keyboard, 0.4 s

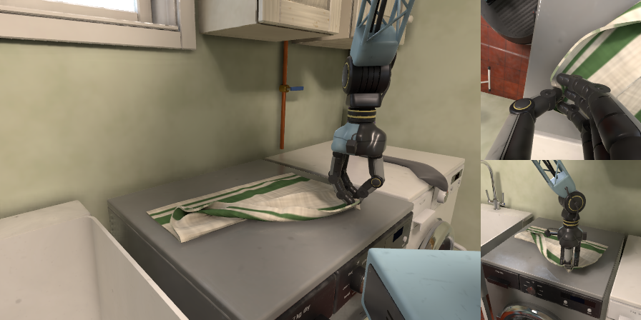R 275 278 662, 2 100 -1, -83 2 56, 2, tips 0 -9 176, 30 0 176, 0 16 179, -30 4 177. Camera 326, 0 28 96, 100 0 0

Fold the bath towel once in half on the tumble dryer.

> a9 r76 w55 e17 j1 x2
